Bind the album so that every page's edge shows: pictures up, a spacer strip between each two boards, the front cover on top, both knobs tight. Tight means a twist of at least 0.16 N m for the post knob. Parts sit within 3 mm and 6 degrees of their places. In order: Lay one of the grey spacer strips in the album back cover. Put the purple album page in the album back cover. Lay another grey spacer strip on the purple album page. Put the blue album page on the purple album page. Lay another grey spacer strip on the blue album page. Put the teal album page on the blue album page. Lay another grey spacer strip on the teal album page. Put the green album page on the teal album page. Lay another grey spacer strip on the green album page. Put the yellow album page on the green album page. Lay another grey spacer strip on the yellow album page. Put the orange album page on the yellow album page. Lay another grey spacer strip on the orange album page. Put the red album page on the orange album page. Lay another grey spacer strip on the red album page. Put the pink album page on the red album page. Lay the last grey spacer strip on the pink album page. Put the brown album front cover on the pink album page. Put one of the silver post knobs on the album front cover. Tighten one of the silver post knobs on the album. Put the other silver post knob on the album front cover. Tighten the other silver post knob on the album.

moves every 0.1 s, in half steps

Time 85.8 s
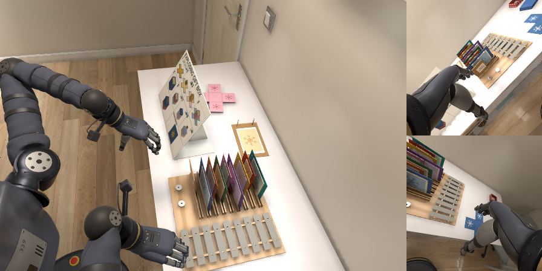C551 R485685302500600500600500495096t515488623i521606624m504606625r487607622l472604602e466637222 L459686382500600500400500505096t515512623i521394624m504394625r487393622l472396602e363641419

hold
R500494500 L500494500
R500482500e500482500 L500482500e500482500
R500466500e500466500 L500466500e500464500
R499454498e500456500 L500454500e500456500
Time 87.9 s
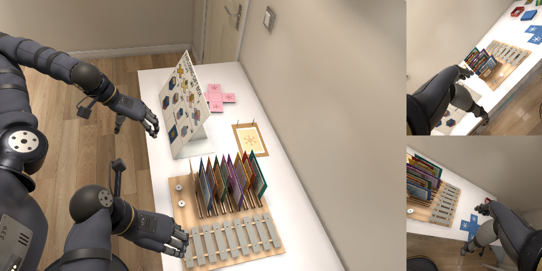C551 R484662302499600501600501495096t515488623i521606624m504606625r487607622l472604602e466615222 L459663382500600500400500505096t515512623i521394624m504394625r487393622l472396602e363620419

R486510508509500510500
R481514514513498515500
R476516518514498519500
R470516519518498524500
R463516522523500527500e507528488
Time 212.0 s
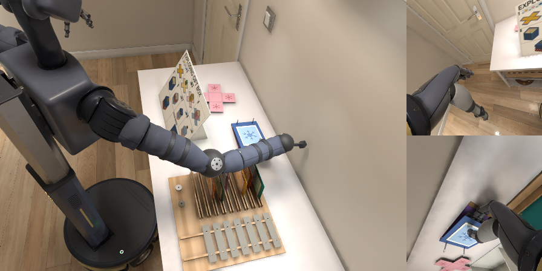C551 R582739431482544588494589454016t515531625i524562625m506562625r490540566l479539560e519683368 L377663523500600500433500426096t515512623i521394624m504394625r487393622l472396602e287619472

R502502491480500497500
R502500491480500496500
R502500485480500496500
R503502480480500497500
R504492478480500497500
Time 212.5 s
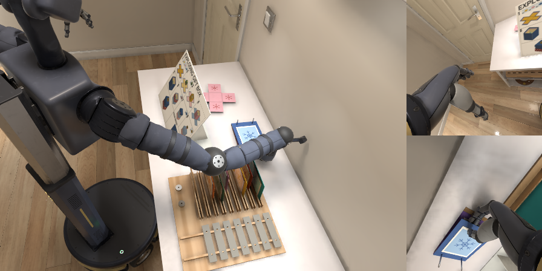C551 R583740427483560578496579438016t515531625i524562625m506562625r490540566l479539560e520681369 L377663523500600500433500426096t515512623i521394624m504394625r487393622l472396602e287619472

R504470480480500497500
R504454484482500497500
R502450491485500498500
R500458494487500498500
R499472498491500498500
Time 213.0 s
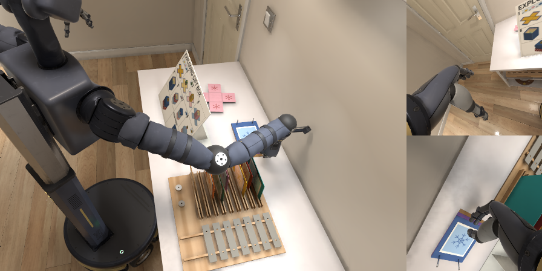C551 R584729424485571569498569428016t515531625i524562625m506562625r490540566l479539560e522677367 L377663523500600500433500426096t515512623i521394624m504394625r487393622l472396602e287619472

R500486500
hold
hold
hold
R500498494499496498500t500492500i500508500m500508500
R502496487498494499500
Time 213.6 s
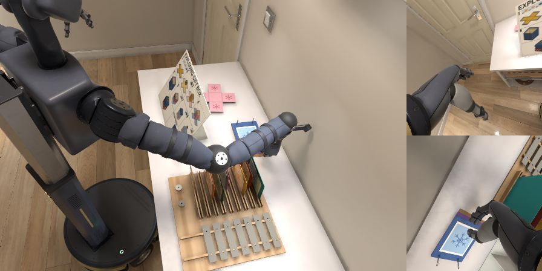C551 R584728423485572568499568427019t515530625i524563625m506564625r490540566l479539560e522676367 L377663523500600500433500426096t515512623i521394624m504394625r487393622l472396602e287619472

R505496474497490497500e503488480
R508494462496486493500
R510490449495482491500
R511488438495478489500
R514486427494474487500
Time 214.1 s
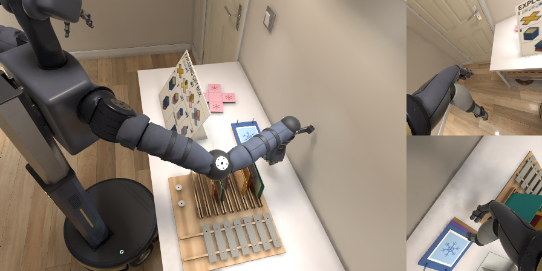C551 R586726412480576562514565425031t515524625i524570625m506570625r490540566l479539560e522673359 L377663523500600500433500426096t515512623i521394624m504394625r487393622l472396602e287619472

R514486421494470485500
R514486421494470485500
R515486423492472486500
R514488427492472486500
R511490432492470486500
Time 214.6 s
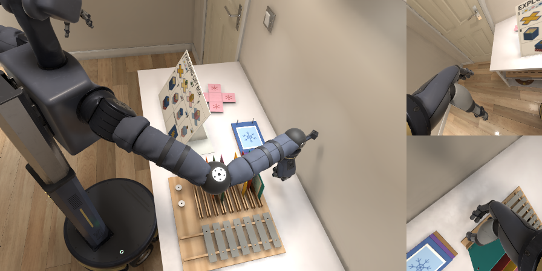C551 R589723391476583551542556429031t515524625i524570625m506570625r490540566l479539560e519667345 L377663523500600500433500426096t515512623i521394624m504394625r487393622l472396602e287619472

R510494435494470485500
R510496435494472485500
R510496436494472485500
R511494438492472486500
R509494439492470486500
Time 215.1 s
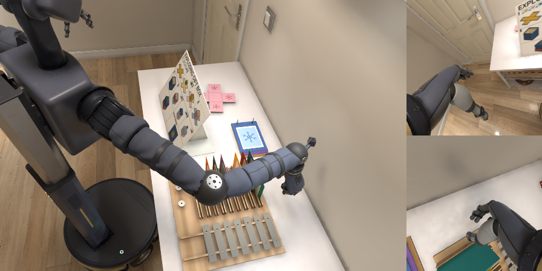C551 R592722373475589538567544440031t515524625i524570625m506570625r490540566l479539560e515659333 L377663523500600500433500426096t515512623i521394624m504394625r487393622l472396602e287619472

R507498438494470485500
R502500437494472485500
R494500439492472486500
R480502441492472486500
R465502446494470485500
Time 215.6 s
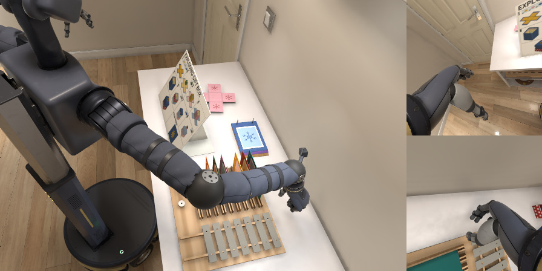C551 R591722356478594525586531459031t515524625i524570625m506570625r490540566l479539560e510641324 L377663523500600500433500426096t515512623i521394624m504394625r487393622l472396602e287619472

R444502452494470485500e473394485
R429504456494472485500
R417506458494474485500
R412508455492474488500
R413506459493474490500e461444489
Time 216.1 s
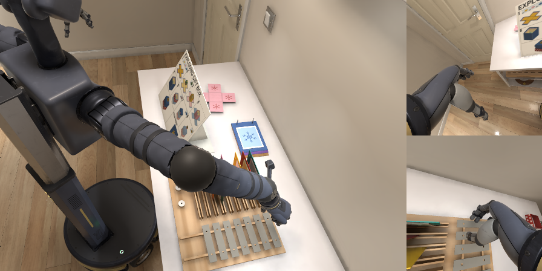C551 R573724343486598513597516481031t515524625i524570625m506570625r490540566l479539560e502616322 L377663523500600500433500426096t515512623i521394624m504394625r487393622l472396602e287619472

R416506464495474489500
R419504468496472487500
R418506464494472487500
R414508463493474490500
R412510464493474490500
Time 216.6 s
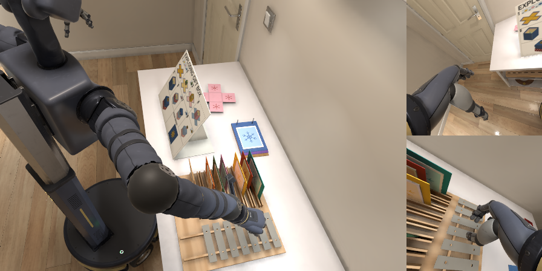C551 R551725334495600506600504505031t515524625i524570625m506570625r490540566l479539560e482615307 L377663523500600500433500426096t515512623i521394624m504394625r487393622l472396602e287619472

R410514464493476490500
R407520467495478489500
R413528474496484493500
R425536478499490496500
R442540486499494498500
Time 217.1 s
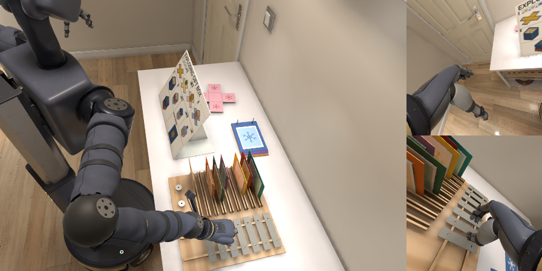C551 R528731326503600501598496521031t515524625i524570625m506570625r490540566l479539560e454625296 L377663523500600500433500426096t515512623i521394624m504394625r487393622l472396602e287619472

R457538490
R473530493
R484520494
R493510498
hold
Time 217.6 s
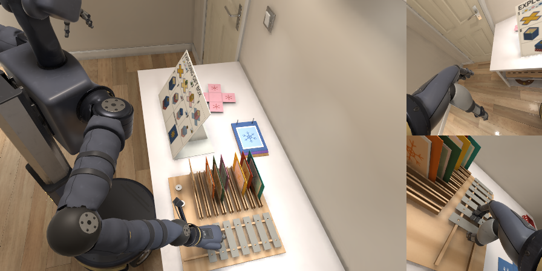C551 R521738324504600501597496523031t515524625i524570625m506570625r490540566l479539560e447632295 L377663523500600500433500426096t515512623i521394624m504394625r487393622l472396602e287619472

hold
R502502499
R499506498
R499510498
R500510500
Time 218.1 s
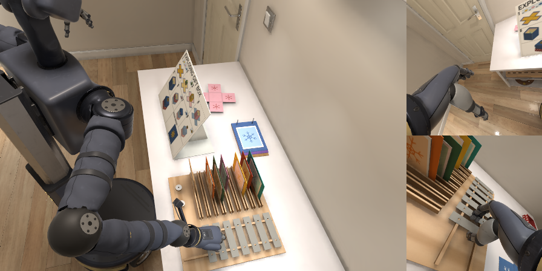C551 R521739324504600501597496522031t515524625i524570625m506570625r490540566l479539560e447633295 L377663523500600500433500426096t515512623i521394624m504394625r487393622l472396602e287619472

hold
hold
hold
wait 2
R499502498
R499504496
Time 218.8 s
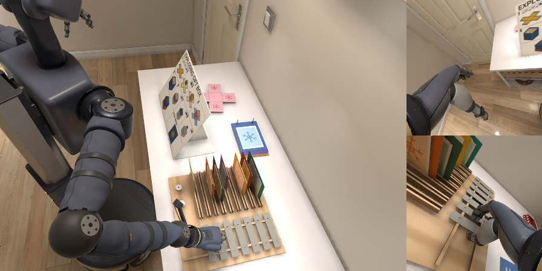C551 R521740324504600501597496523031t515524625i524570625m506570625r490540566l479539560e447634294 L377663523500600500433500426096t515512623i521394624m504394625r487393622l472396602e287619472

R499506498
R500506500
R499504498
R497502497
R493500498
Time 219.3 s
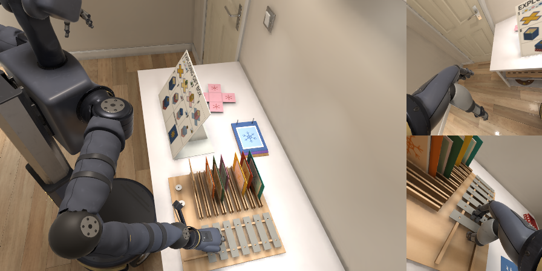C551 R520742323504600501597496522032t515524625i524570625m506570625r490540566l479539560e446635294 L377663523500600500433500426096t515512623i521394624m504394625r487393622l472396602e287619472

R492500500
R492500500
hold
R499502498
R502504499
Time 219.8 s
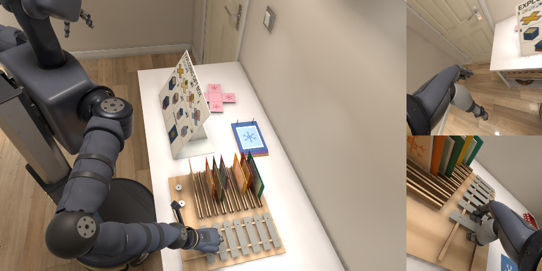C551 R519742323504600501597496522032t515524625i524570625m506570625r490540566l479539560e445636294 L377663523500600500433500426096t515512623i521394624m504394625r487393622l472396602e287619472

R500506500
R500504500
R500502500
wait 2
Rt500506500i500496500m500496500
Rt500507500i500495500m500495500
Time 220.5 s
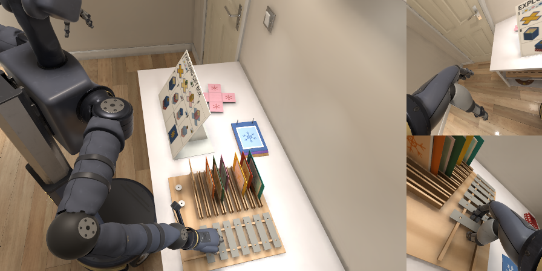C551 R519743323504600501597496523030t515525625i524569625m506569625r490540566l479539560e445636294 L377663523500600500433500426096t515512623i521394624m504394625r487393622l472396602e287619472

Ri500495500m500495500
Rt500501500m500498500
Rt501505498m500498499l500500499
Rt501510497i499497499m500497498r500500497l500500497
Rl501500497
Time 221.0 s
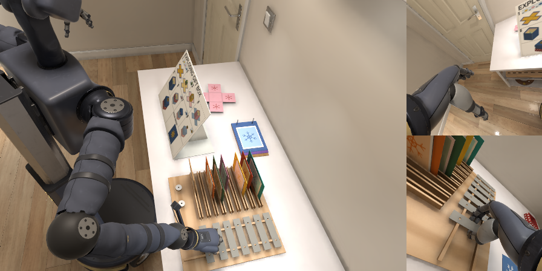C551 R519743323504600501597496523023t515529624i524566626m507566625r490540565l479539559e445636294 L377663523500600500433500426096t515512623i521394624m504394625r487393622l472396602e287619472

Ri499496499m500496499r500500497
Ri500495499r500500497l501501498
Rl500500498
Rr500500497l500500498
Rm499495498r500500497l500500498
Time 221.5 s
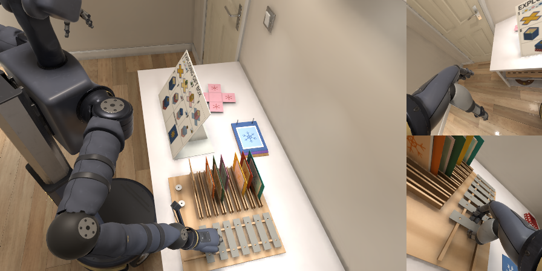C551 R519743323504600501597496523022t515529624i524566626m507566625r490540561l479540555e445636294 L377663523500600500433500426096t515512623i521394624m504394625r487393622l472396602e287619472

hold
Rr500501497l500501498
hold
R500498500
R502494501m500496499r500501499l500501499
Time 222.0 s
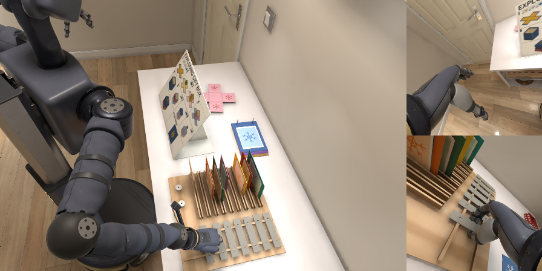C551 R519742323504600501597496523022t515529624i524566626m506566625r490541557l479541552e445636294 L377663523500600500433500426096t515512623i521394624m504394625r487393622l472396602e287619472

R505488503
R511480503498500501500
R518474503496498499500r499501499
R529472506496498499500
R542472508494498500500
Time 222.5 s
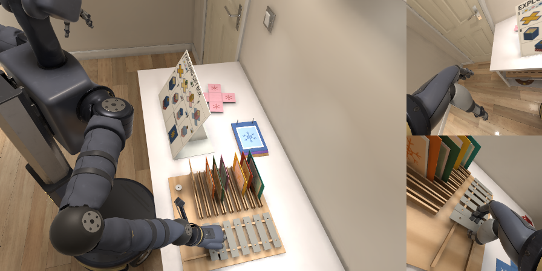C551 R523737324504600499597496523022t515529624i524566626m506566625r490542556l478542551e449631295 L377663523500600500433500426096t515512623i521394624m504394625r487393622l472396602e287619472

R561476515491498498500
R575480522489498497500
R585482525486498496500
R588482524486498496500
R590482523486498496500
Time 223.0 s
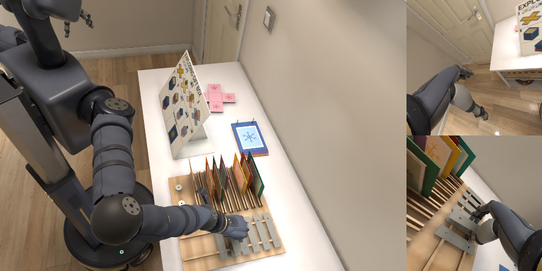C551 R543731329506599489597497526022t515529624i524566626m506566625r490542556l478542551e469626299 L377663523500600500433500426096t515512623i521394624m504394625r487393622l472396602e287619472

R592482523487498498500
R591482525487496498500
R590484528487494498500
R586486531487486500500
R581488534492478502500
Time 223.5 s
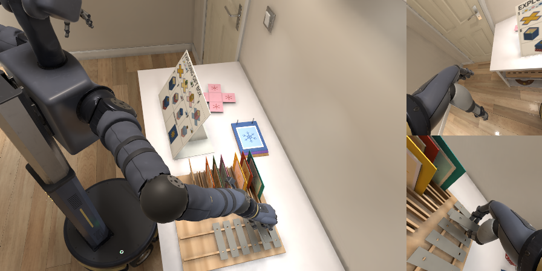C551 R567727335508597477595499532022t515529624i524566626m506566625r490542556l478542551e491624309 L377663523500600500433500426096t515512623i521394624m504394625r487393622l472396602e287619472

R567490535495474506500
R553492532497474505500
R545494531499474504500e537498535
R540494528499476504500e528510523
R537494525499478504500
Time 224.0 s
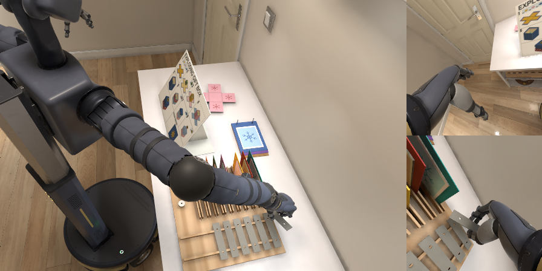C551 R582725344508597477585505553022t515529624i524566626m506566625r490542556l478542551e503623320 L377663523500600500433500426096t515512623i521394624m504394625r487393622l472396602e287619472

R541496525499478504500
R550494533500472506500
R550494542498468507500
R547494545498466507500
R534492552500466506500
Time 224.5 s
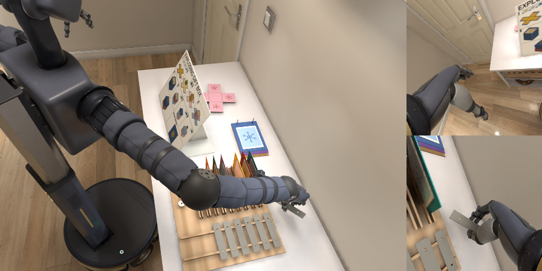C551 R594724353508597478568511572022t515529624i524566626m506566625r490542556l478542551e508639321 L377663523500600500433500426096t515512623i521394624m504394625r487393622l472396602e287619472

R516490568504466505500
R499490580506468507500
R484490586506470507500
R479490592507472504500
R477490592507472504500
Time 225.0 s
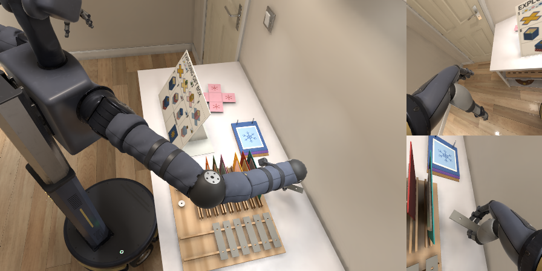C551 R593722375508599485544509589022t515529624i524566626m506566625r490542556l478542551e513649327 L377663523500600500433500426096t515512623i521394624m504394625r487393622l472396602e287619472

R477490590508470506500
R475492591509470508500
R477494590508472506500
R479494592508472506500
R480490594510470505500
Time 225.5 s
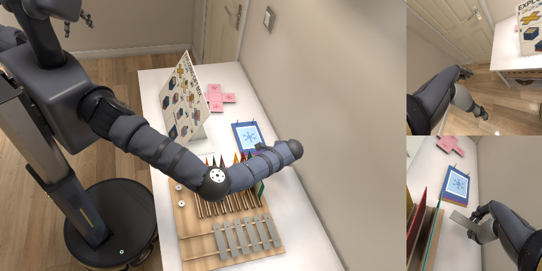C551 R587720400506600494518504598022t515529624i524566626m506566625r490542556l478542551e518658336 L377663523500600500433500426096t515512623i521394624m504394625r487393622l472396602e287619472

R479492592510470505500
R481494589508472506500
R479494592508472506500
R478496594507474504500
R475502593505480503500
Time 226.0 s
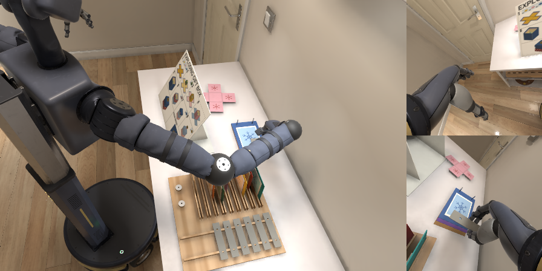C551 R581718425501600503492497600022t515529624i524566626m506566625r490542556l478542551e523666353 L377663523500600500433500426096t515512623i521394624m504394625r487393622l472396602e287619472

R475510593503486503500e513512565
R477518590t500508498i499495498r500501500l500500499
R476520588502498499500
R474522587
R473522585
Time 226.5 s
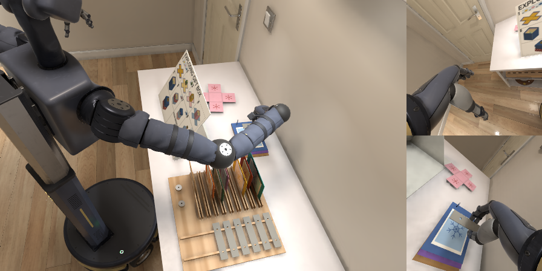C551 R575722449499600505485495599022t514529624i524565625m506566625r490543556l478542551e525670370 L377663523500600500433500426096t515512623i521394624m504394625r487393622l472396602e287619472

R473524579500500500500
R476526568
R482526553
R488526537
R492526523
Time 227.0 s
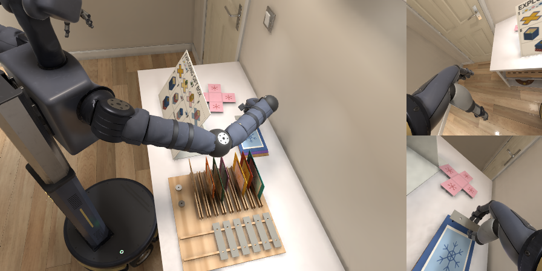C551 R569729465499600505485495599022t514529624i524565625m506566625r490543556l478542551e523674382 L377663523500600500433500426096t515512623i521394624m504394625r487393622l472396602e287619472

R494526514
R497520509
R498512507
hold
hold
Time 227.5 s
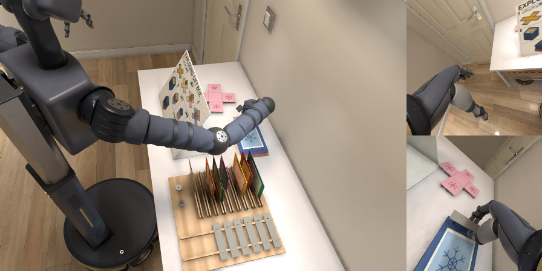C551 R569734468499600505485495599022t514529624i524565625m506566625r490543556l478542551e522676385 L377663523500600500433500426096t515512623i521394624m504394625r487393622l472396602e287619472

hold
R500500500
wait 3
R498502501
R498504501499500498500
R500506500501500496500
R499506498
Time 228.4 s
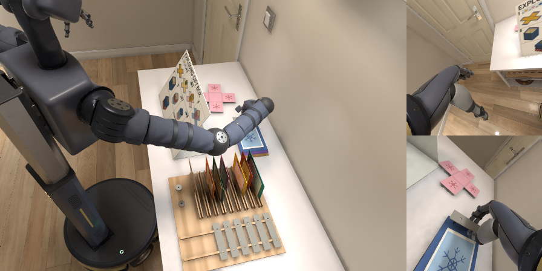C551 R568735468501600505485495599022t514529624i524565625m506566625r490543556l478542551e522676385 L377663523500600500433500426096t515512623i521394624m504394625r487393622l472396602e287619472

R499506498
hold
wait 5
R500500500
R500502500
R500504500
